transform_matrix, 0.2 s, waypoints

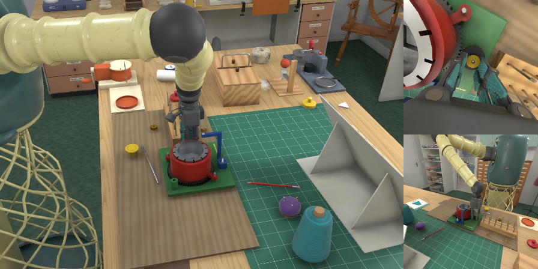R 616 -206 68, -1 0 -100, 9 100 0, 26. Base. Camera 218 -1276 919, 31 75 -58, 92 -38 0
matrix: -0.996 0.085 -0.006 0.616 0.085 0.996 0.002 -0.206 0.006 0.001 -1.000 0.068; gripper: 0.026
base: 0.000 0.000 0.000

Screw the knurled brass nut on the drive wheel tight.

matrix: -0.996 0.084 -0.004 0.616 0.084 0.996 0.003 -0.205 0.005 0.003 -1.000 0.069; gripper: 0.041
